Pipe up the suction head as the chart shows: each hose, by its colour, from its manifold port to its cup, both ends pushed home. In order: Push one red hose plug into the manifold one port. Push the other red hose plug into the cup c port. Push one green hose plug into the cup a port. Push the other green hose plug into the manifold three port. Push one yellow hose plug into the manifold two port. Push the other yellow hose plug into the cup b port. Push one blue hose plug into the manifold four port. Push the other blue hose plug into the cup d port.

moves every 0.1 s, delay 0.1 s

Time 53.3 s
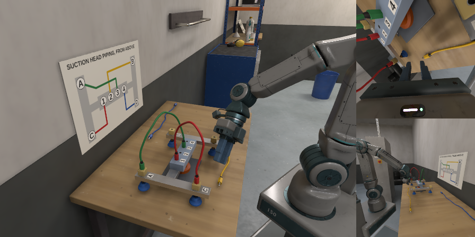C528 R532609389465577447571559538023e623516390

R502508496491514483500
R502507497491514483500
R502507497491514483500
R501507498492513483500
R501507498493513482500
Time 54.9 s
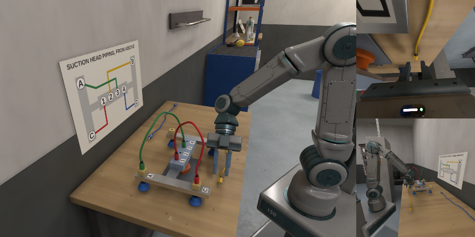C528 R534619386486576437598500478026e605517395

R502509500
R501512500
R501511500501500500500
R500509500
R500506500
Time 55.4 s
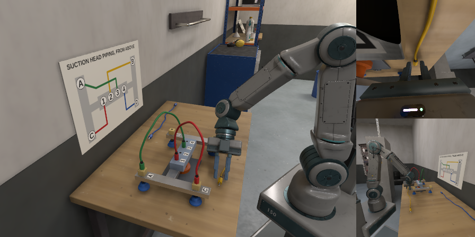C528 R535624386486577437598500478022e602518395

R500503500
hold
hold
R500500500500500500477
hold
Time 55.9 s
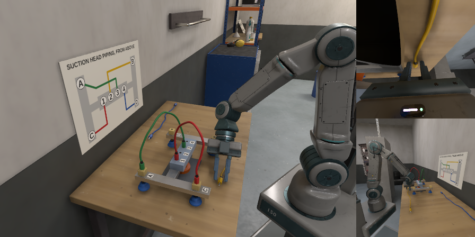C528 R534625386486577438598500478022e601518396

hold
hold
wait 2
R500486499501499500500
R500471499503498502500
R500458498508496505500
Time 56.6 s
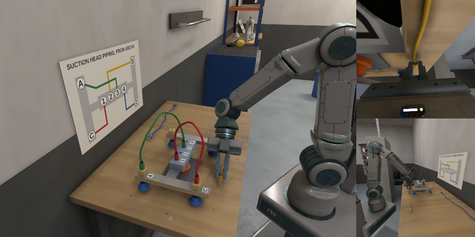C528 R534621386486578438598501479013e603518395

R499452497512494508500
R493450498516492510500
R487454501518491511500
R479465505519491511500
R474476509520491511500
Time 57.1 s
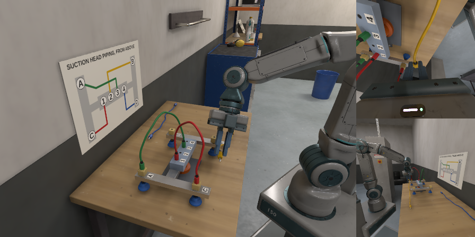C528 R530596386479589459598521496013e624516390

R472485510520491511500
R473491510520491510500
R476495509521491510500
R479497508521491510500
R482498508521491510500
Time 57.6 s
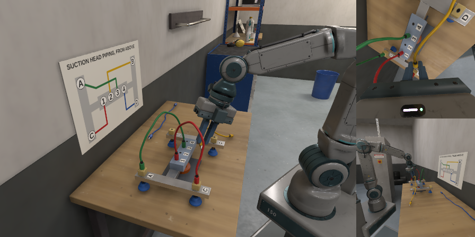C528 R516590391467594490591535524013e623516389

R483499507521491509500
R484500506521491508500
R485501506522490507500
R487502506522490507500
R488502505521490506500
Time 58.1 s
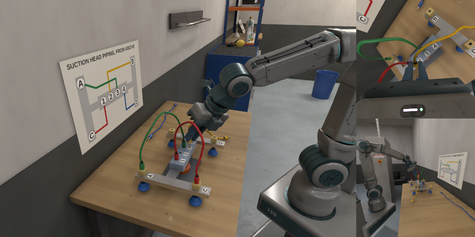C528 R507590395452586519578531554013e622516388

R490503504521489505500
R491504504522488504500
R492506503522488503500
R494507503520488502500
R495510502515490502500
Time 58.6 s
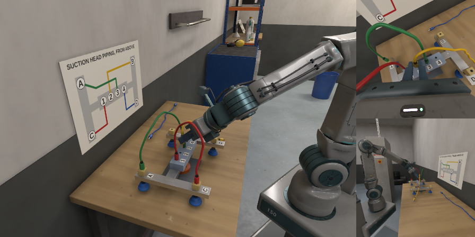C528 R502593396440570538562510578013e619516387

R497511502510494501500
R498508501506497500500
R499503500502499500500
hold
hold
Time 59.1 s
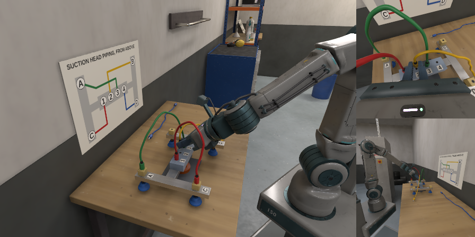C528 R501597397436564542555500584013e616516387

hold
R501501501
R501503501
R501504501
R500505500
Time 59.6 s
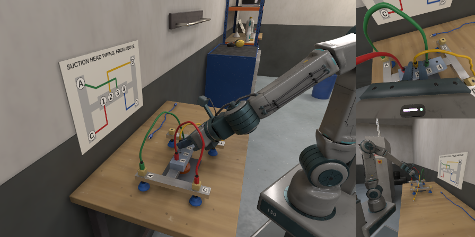C528 R501598397436565542555500584013e616516387

R500507500
R500509500
R500511500
R500514500
R500514501
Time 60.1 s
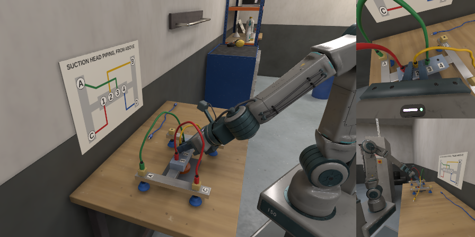C528 R501601397435564542555500584013e613516387

R500514501500500498500
R500513501
R500509501
R500504501
R500499501
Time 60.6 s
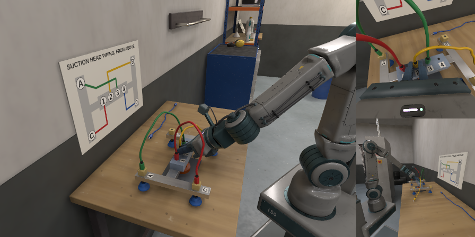C528 R501603397435563543554500584013e612516387

R500498501
hold
R500499501
R500500501
R500501501
hold
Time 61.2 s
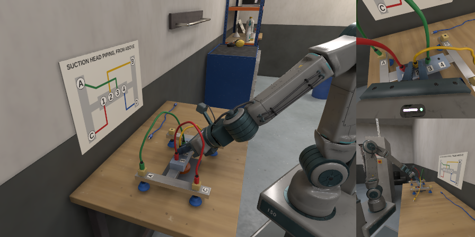C528 R501603397436565542554500584013e612516387

hold
R500501501500500500510
hold
hold
hold
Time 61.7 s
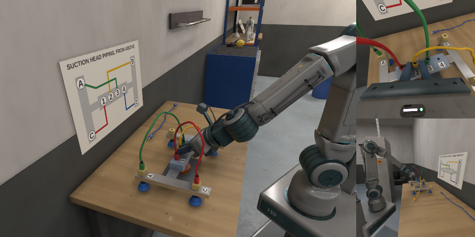C528 R501603397436564542554500584023e612516387

R507495496501500499500
R518486490502500497500
R529482495506498493500
R537485511511496487500
R538489524514495482500e533503496
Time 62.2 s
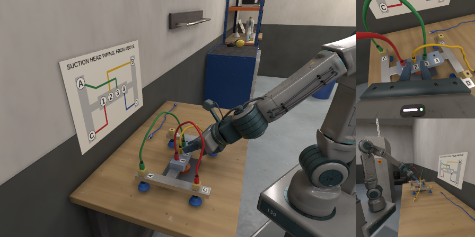C528 R508598395439566544553493584023e621516386

R535492528513494479500e525503497
R531495527512493478500
R527496525511492478500
R524497523510492478500
R521498522508491478500
